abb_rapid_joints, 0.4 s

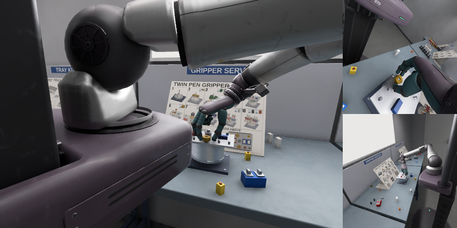R joints 61 80 75 100 -37 82 -106, 393 -7 113, -10 11 -99, -67 73 15, 30, tips 15 25 125, 24 69 126, 6 70 126, -10 40 66, -22 39 59. Torso joints 786. Base. Camera -107 -240 311, 78 58 -23, 60 -80 1
MoveAbsJ [60.9,80.0,74.6,99.6,-36.7,82.4,-106.4], vmax, fine, tool0;
g_MoveTo 30.0;
Set_thumb [15.2,24.6,124.6];
Set_index [23.7,69.3,125.6];
Set_middle [6.4,69.8,125.5];
Set_ring [-9.8,40.3,66.1];
Set_little [-21.6,39.4,59.0];
Set_torso [785.6];
Set_base [0.0,0.0,0.0];

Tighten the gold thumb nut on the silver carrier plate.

MoveAbsJ [46.6,81.0,73.9,93.3,-44.6,101.7,-126.8], vmax, fine, tool0;
g_MoveTo 17.9;
Set_thumb [14.8,27.4,124.6];
Set_index [23.7,59.0,125.6];
Set_middle [6.4,66.3,124.8];
Set_ring [-9.8,40.3,65.7];
Set_little [-21.3,39.4,58.4];
Set_torso [786.7];
Set_base [0.0,0.1,0.0];
